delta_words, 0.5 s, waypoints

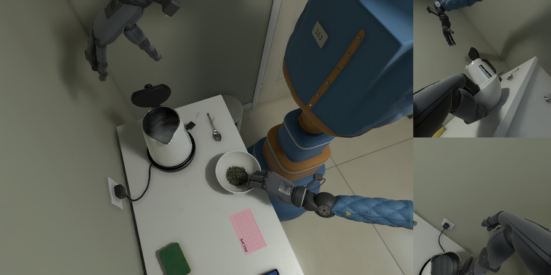R -180 393 376, 0 100 0, -95 0 -33, 96, tips 17 -13 122, 29 106 124, 6 107 125, -18 107 121. L 129 830 253, -58 77 26, 70 64 -31, 3, tips 17 -38 124, 24 -57 125, 6 -58 125, -14 -66 121. Camera 867, -4 89 45, 100 4 0

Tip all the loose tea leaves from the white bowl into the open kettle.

R right 0 tipaway 0 L left 1 up 9 close 2t504471486i499518492m500510495r500504499
